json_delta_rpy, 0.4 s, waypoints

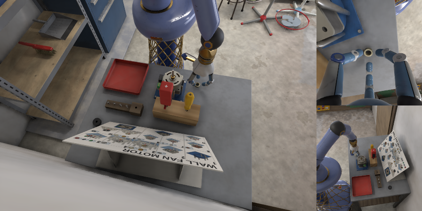R 369 273 35, 0 0 -100, -65 76 0, 35, tips 0 -26 147, 22 13 146, -22 13 147. Base. Camera 830 219 688, -41 -14 -90, -23 97 -5

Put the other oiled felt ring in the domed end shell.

{"arm": {"position": {"x": 0.2, "y": 0.3, "z": -19.5}, "thumb": {"thumb_x": 0.0, "thumb_y": 0.2, "thumb_z": -0.7}, "index": {"index_x": 0.3, "index_y": -0.4, "index_z": 0.0}, "middle": {"middle_x": -0.5, "middle_y": -0.3, "middle_z": -0.6}}}
